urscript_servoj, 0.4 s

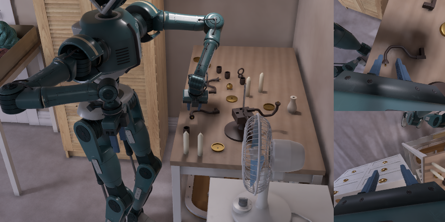R joints 77 95 -73 131 -88 88 -161, 316 -377 1071, 9 2 -100, -29 96 -1, 60. L joints 86 32 -123 111 85 -83 18, 308 207 879, -26 37 -89, 88 47 -6, 36. Torso joints 482. Base. Camera 1048 -1286 1940, -43 72 -54, 87 49 -3
servoj([1.3479, 1.6577, -1.2753, 2.2777, -1.5421, 1.5332, -2.8117]) # right
rq_move(115) # right
servoj([1.4975, 0.5610, -2.1531, 1.9355, 1.4816, -1.4433, 0.3141]) # left
rq_move(171) # left
set_torso([0.482])
set_base([0.000, 0.000, 0.0000])

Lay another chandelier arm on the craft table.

servoj([1.3455, 1.6583, -1.2780, 2.2778, -1.5451, 1.5291, -2.8122]) # right
servoj([1.6374, 0.8578, -2.1077, 2.0447, 1.4695, -1.3409, 0.1923]) # left
set_torso([0.483])
set_base([0.000, 0.000, 0.0003])
